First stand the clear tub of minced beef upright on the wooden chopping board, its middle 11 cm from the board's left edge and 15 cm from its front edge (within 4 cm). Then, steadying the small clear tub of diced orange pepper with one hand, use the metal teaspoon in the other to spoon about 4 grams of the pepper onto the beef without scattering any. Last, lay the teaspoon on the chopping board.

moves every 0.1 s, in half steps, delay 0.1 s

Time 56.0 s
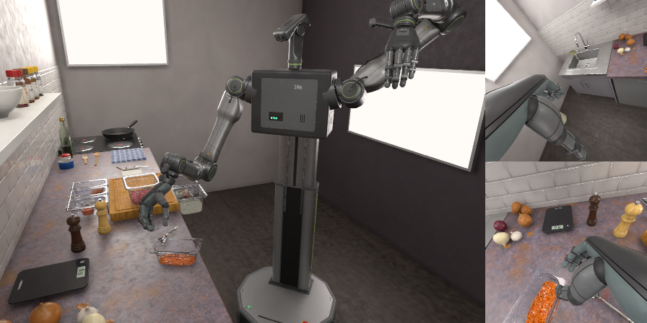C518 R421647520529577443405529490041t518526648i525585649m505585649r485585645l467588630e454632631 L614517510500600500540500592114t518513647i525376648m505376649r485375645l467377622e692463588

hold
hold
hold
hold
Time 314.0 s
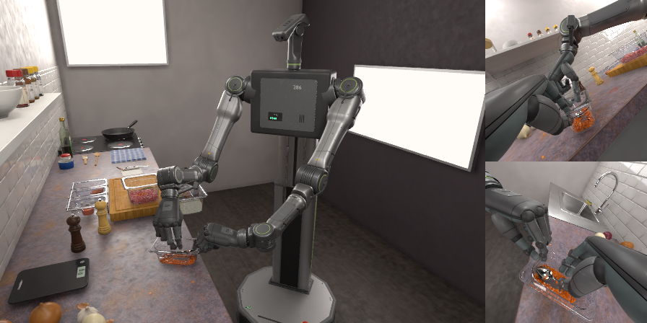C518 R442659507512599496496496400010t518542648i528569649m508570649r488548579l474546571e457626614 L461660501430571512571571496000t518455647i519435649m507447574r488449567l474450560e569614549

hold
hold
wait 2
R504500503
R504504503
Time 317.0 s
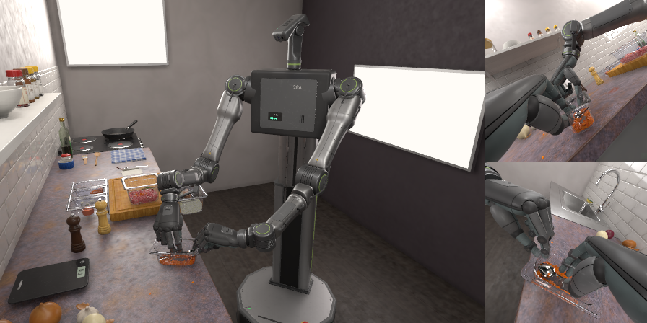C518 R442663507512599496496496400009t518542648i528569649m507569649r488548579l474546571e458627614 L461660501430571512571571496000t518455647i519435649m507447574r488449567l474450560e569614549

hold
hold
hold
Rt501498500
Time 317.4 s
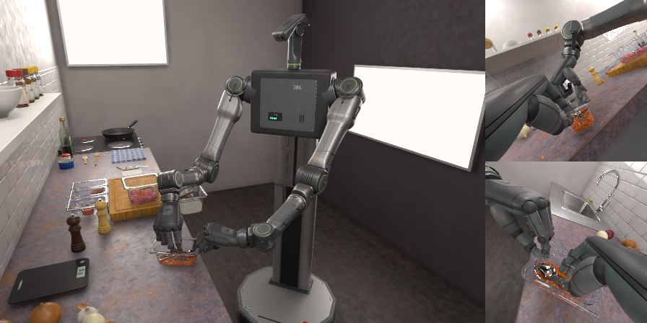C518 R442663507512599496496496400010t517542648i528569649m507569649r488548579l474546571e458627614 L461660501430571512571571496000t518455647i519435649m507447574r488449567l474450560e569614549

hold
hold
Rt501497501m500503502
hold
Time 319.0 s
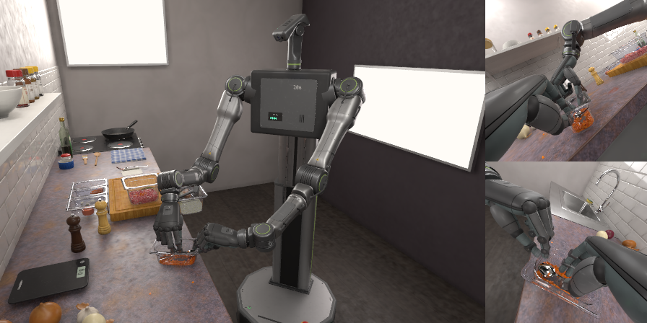C518 R442663507512599496496496400010t518542648i528569649m508570649r488548579l474546571e458627614 L461660501430571512571571496000t518455647i519435649m507447574r488449567l474450560e569614549

hold
hold
Rt500498500m500502501
hold
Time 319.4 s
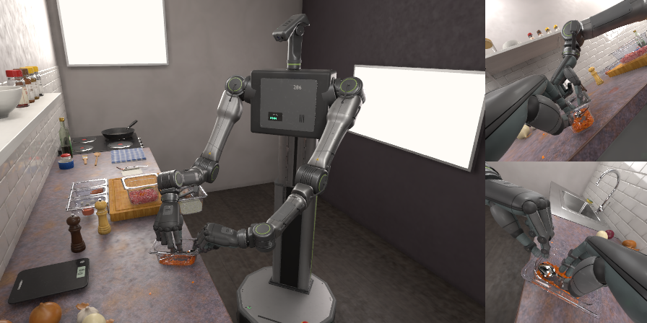C518 R442663507512599496496496400010t518542648i528569649m508570649r488548579l474546571e458627614 L461660501430571512571571496000t518455647i519435649m507447574r488449567l474450560e569614549

hold
hold
hold
hold
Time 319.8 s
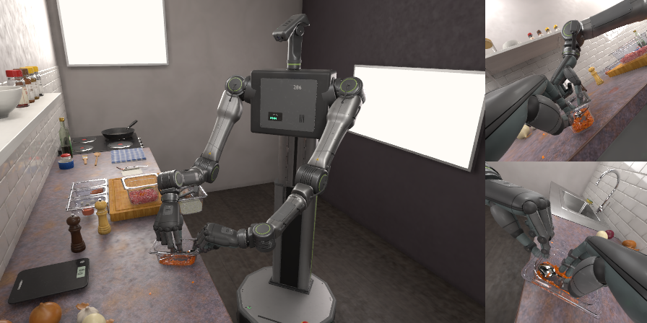C518 R442663507512599496496496400009t518542648i528569649m508570649r488548579l474546571e458627614 L461660501430571512571571496000t518455647i519435649m507447574r488449567l474450560e569614549

hold
Rt500497501
hold
Rm499502500
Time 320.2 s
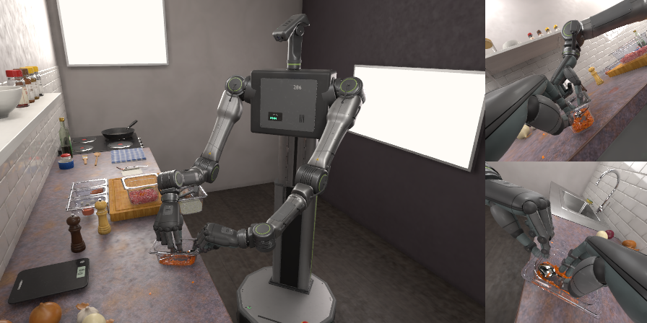C518 R442663507512599496496496400010t518542648i528569649m508570649r488548579l474546571e458627614 L461660501430571512571571496000t518455647i519435649m507447574r488449567l474450560e569614549

hold
hold
hold
Rm501503501
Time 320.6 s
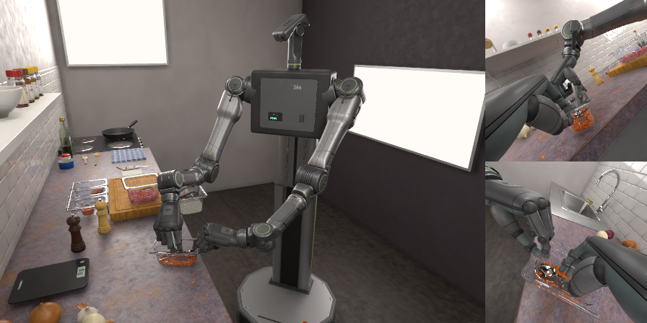C518 R442663507512599496497496400010t518542648i528569649m507569649r488548579l474546571e458627614 L461660501430571512571571496000t518455647i519435649m507447574r488449567l474450560e568614549

hold
hold
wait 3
Rt499498500
hold
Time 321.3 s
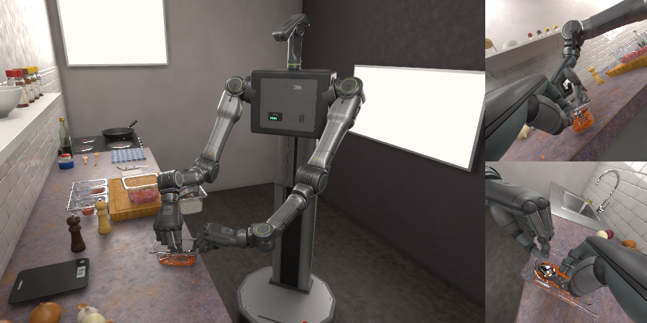C518 R442663507512599496496496400009t518542648i528569649m507569649r488548579l474546571e458627614 L461660501430571512571571496000t518455647i519435649m507447574r488449567l474450560e569614549

Rm500503502
hold
hold
hold
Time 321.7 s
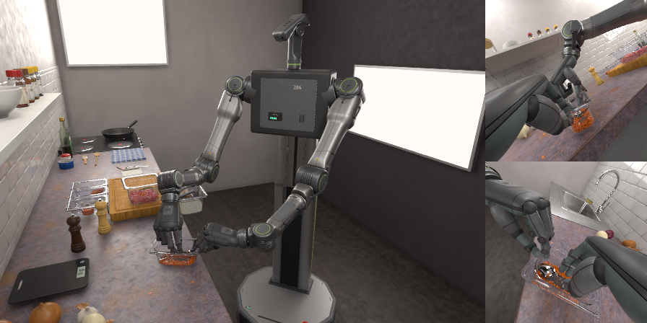C518 R442663507512599496496496400010t518542648i528569649m507570650r488548579l474546571e458627614 L461660501430571512571571496000t518455647i519435649m507447574r488449567l474450560e568614549

hold
Rm500502500
hold
Rt500497501
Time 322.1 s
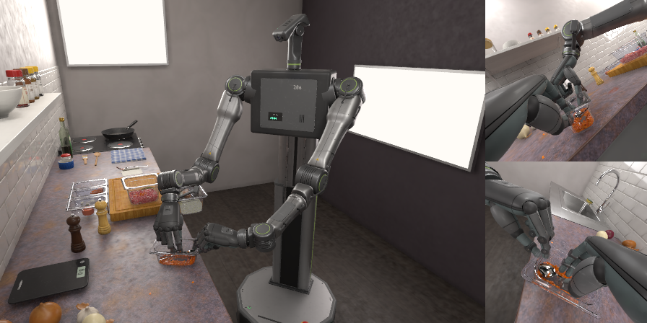C518 R442663507512599496496496400009t518542648i528569649m507570649r488548579l474546571e458627614 L461660501430571512571571496000t518455647i519435649m507447574r488449567l474450560e568614549

Rm501502500
hold
hold
Rm500502501
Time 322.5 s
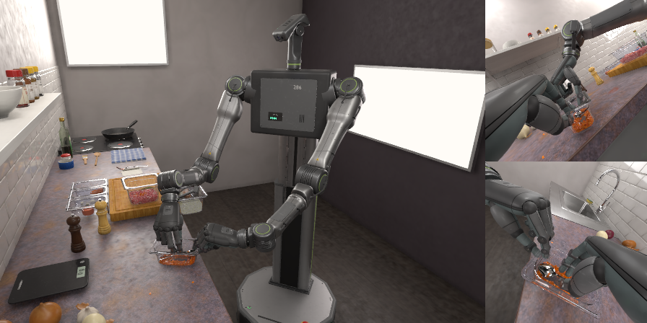C518 R442663507512599496496496400010t518542648i528569649m508569649r488548579l474546571e458627614 L461660501430571512571571496000t518455647i519435649m507447574r488449567l474450560e569614549

hold
hold
hold
hold
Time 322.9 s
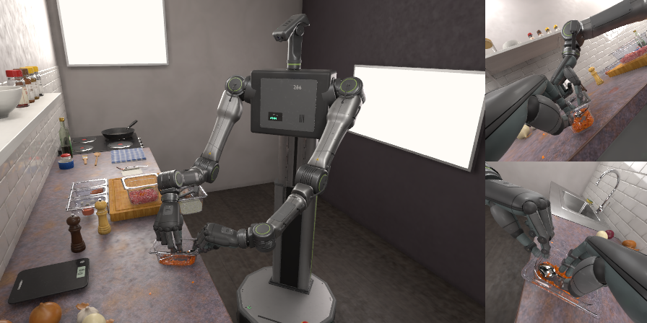C518 R442663507512599496496496400010t518542648i528569649m508570649r488548579l474546571e458627614 L461660501430571512571571496000t518455647i519435649m507447574r488449567l474450560e568614549

hold
Rt500498500
hold
hold
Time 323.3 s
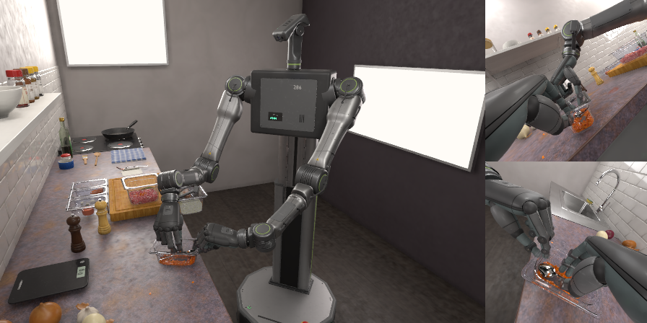C518 R442663507512599496496496400010t518542648i528569649m508570649r488548579l474546571e458627614 L461660501430571512571571496000t518455647i519435649m507447574r488449567l474450560e568614549

hold
Rm499502501
hold
hold
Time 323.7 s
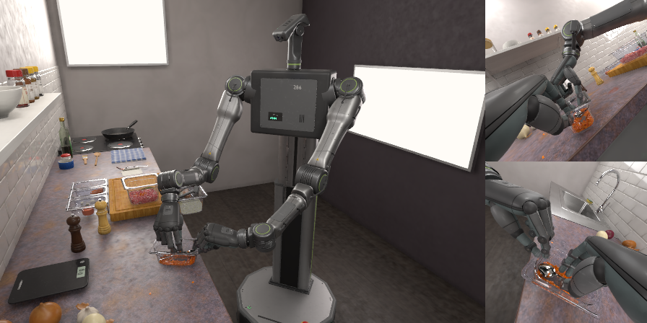C518 R442663507512599496496496400009t518542648i528569649m507570649r488548579l474546571e458627614 L461660501430571512571571496000t518455647i519435649m507447574r488449567l474450560e568614549

hold
hold
Rt500497501
Rm501502501
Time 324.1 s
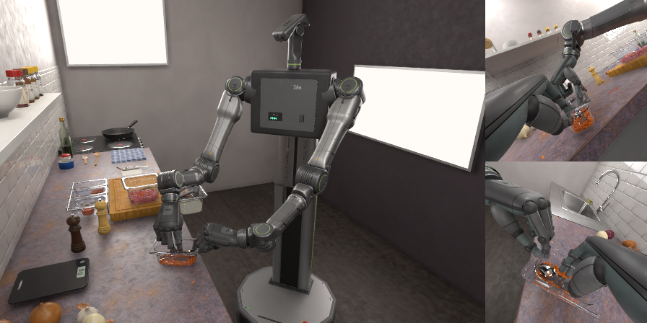C518 R442663507512599496497496400010t518542648i528569649m507570649r488548579l474546571e458627614 L461660501430571512571571496000t518455647i519435649m507447574r488449567l474450560e568614549

hold
hold
Rm500501500
hold
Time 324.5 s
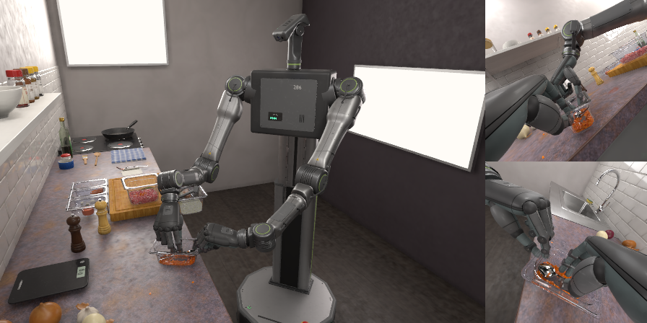C518 R442663507512599496496496400010t518542648i528569649m508570650r488548579l474546571e458627614 L461660501430571512571571496000t518455647i519435649m507447574r488449567l474450560e568614549

hold
hold
hold
hold
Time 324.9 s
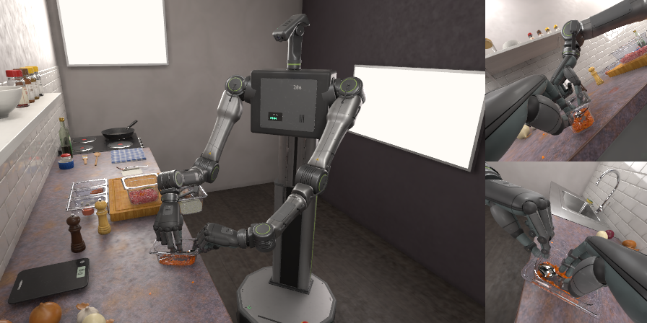C518 R442663507512599496496496400010t518542648i528569649m507569649r488548579l474546571e458627614 L461660501430571512571571496000t518455647i519435649m507447574r488449567l474450560e568614549

hold
Rt500498500
hold
hold
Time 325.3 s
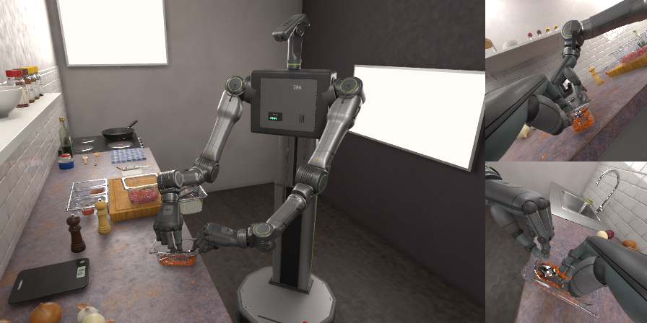C518 R442663507512599496496496400010t518542648i528569649m507569649r488548579l474546571e458627614 L461660501430571512571571496000t518455647i519435649m507447574r488449567l474450560e568614549

hold
hold
Rm500502500
hold
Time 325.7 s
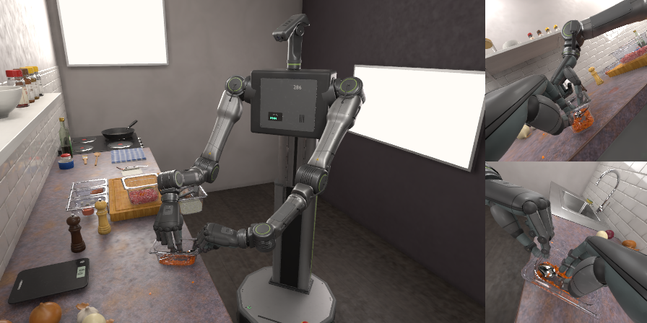C518 R442663507512599496496496400009t518542648i528569649m507569649r488548579l474546571e458627614 L461660501430571512571571496000t518455647i519435649m507447574r488449567l474450560e568614549

hold
hold
hold
hold
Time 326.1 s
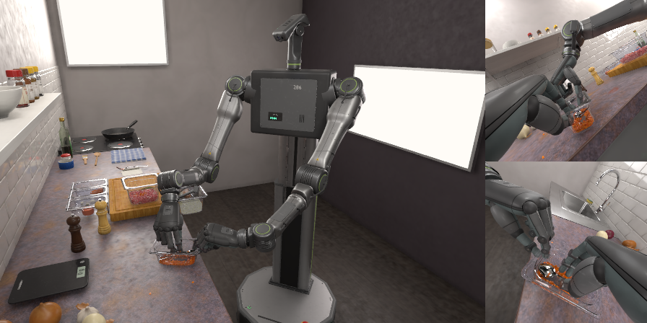C518 R442663507512599496496496400009t518542648i528569649m507569648r488548579l474546571e458627614 L461660501430571512571571496000t518455647i519435649m507447574r488449567l474450560e568614549

hold
Rm500503501
hold
Rt499497501
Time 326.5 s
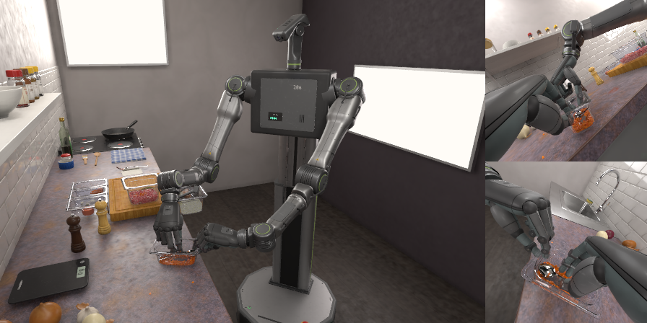C518 R442663507512599496496496400009t518542648i528569649m507569649r488548579l474546571e458627614 L461660501430571512571571496000t518455647i519435649m507447574r488449567l474450560e568614549

Rm501503502
hold
hold
hold
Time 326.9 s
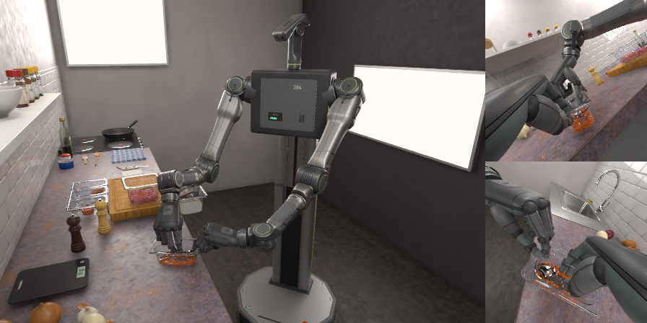C518 R442663507512599496496496400010t518542648i528569649m508570650r488548579l474546571e458627614 L461660501430571512571571496000t518455647i519435649m507447574r488449567l474450560e568614549

Rm500502500
hold
hold
Rt500498500
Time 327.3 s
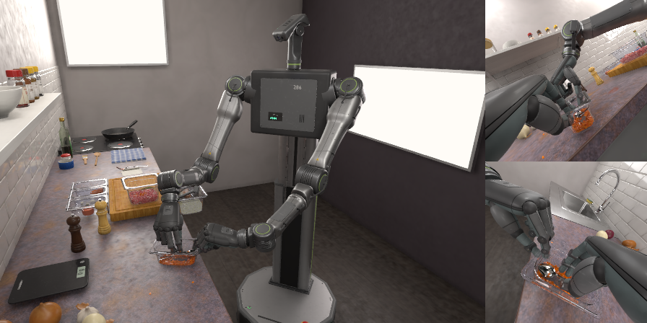C518 R442663507512599496496496400010t518542648i528569649m508570649r488548579l474546571e458627614 L461660501430571512571571496000t518455647i519435649m507447574r488449567l474450560e568614549

Rm500502501
Rm499502501
hold
hold
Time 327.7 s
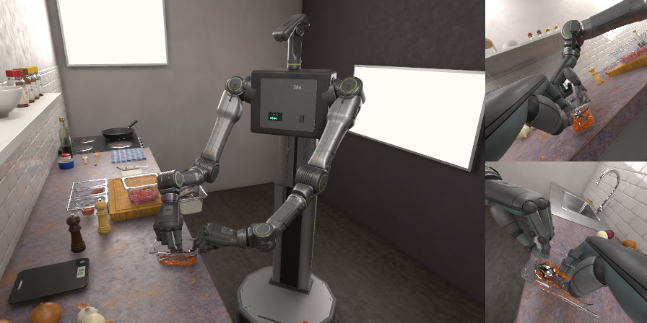C518 R442663507512599496496496400010t518542648i528569649m507570649r488548579l474546571e458627614 L461660501430571512571571496000t518455647i519435649m507447574r488449567l474450560e568614549

Lt500492498i502512496
hold
hold
Rm501502500
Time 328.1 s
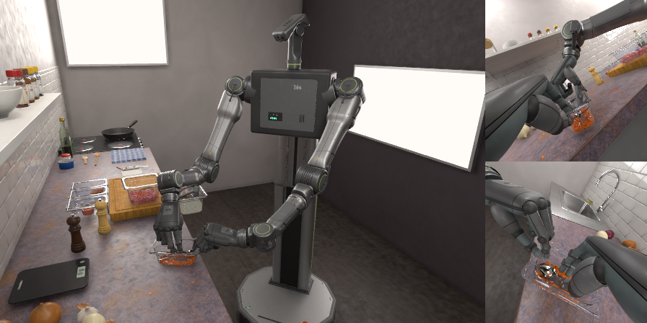C518 R442663507512599496496496400009t518542648i528569649m507569649r488548579l474546571e458627614 L461660501430571512571571496000t518455648i519435649m507447574r488449567l474450560e568614549

hold
hold
Rt500497501
Rm500502501
